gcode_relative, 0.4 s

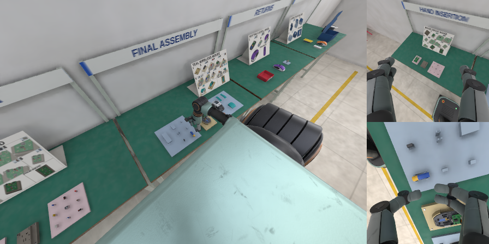R 392 -411 73, 2 8 -100, 95 -31 0, 22, tips 0 -20 129, 12 19 130, -12 19 130. L 305 376 700, 63 38 -68, 39 -91 -14, 126, tips 0 75 145, 12 -74 147, -12 -74 147. Base. Head -42 56. Camera 104 -48 814, 42 -37 -83, -67 -74 0

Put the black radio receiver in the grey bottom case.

T1 G91 G1 X-4.6 Y62.9 Z-0.9 A0.9 B-2.4 C22.6 S22.4
